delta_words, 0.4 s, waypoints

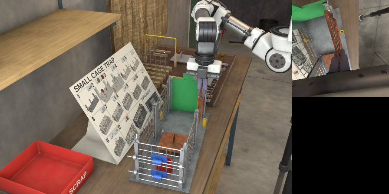R 186 562 973, 0 100 0, 95 0 -31, 3. Base. Camera 732, -1 51 86, 100 2 0

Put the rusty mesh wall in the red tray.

R right 2 up 155 near 1 tipaway 0 close 2
